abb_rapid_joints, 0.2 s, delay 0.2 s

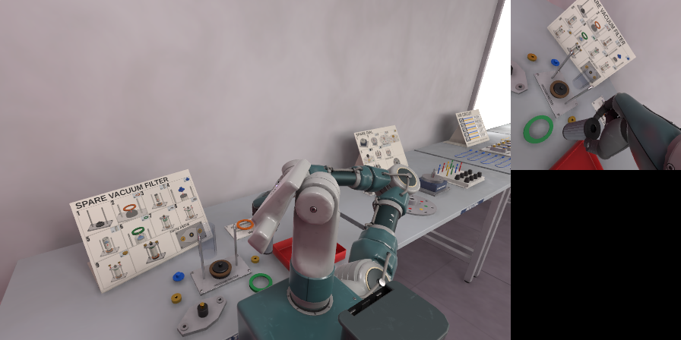R joints 134 61 -95 135 95 -81 48, 387 -128 192, 7 -15 -99, 91 42 0, 23, tips 15 19 124, 15 69 125, 7 44 63, -10 41 57, -21 41 52. Torso joints 563. Base. Camera -204 253 657, 80 -47 -37, -51 -86 -2
MoveAbsJ [134.0,61.3,-95.1,135.1,94.9,-81.1,48.1], vmax, fine, tool0;
g_MoveTo 22.7;
Set_thumb [15.0,19.2,124.4];
Set_index [15.5,69.5,125.1];
Set_middle [6.7,44.4,62.7];
Set_ring [-10.2,41.4,56.9];
Set_little [-21.5,40.5,51.7];
Set_torso [563.2];
Set_base [0.0,0.0,0.0];

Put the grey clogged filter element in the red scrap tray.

MoveAbsJ [130.8,82.4,-94.6,135.5,96.4,-80.9,22.5], vmax, fine, tool0;
g_MoveTo 7.5;
Set_thumb [16.0,34.5,121.4];
Set_index [17.3,54.4,121.3];
Set_middle [6.7,44.3,62.7];
Set_ring [-10.0,42.1,56.2];
Set_little [-21.0,40.4,51.6];
Set_torso [564.2];
Set_base [0.2,0.0,0.0];
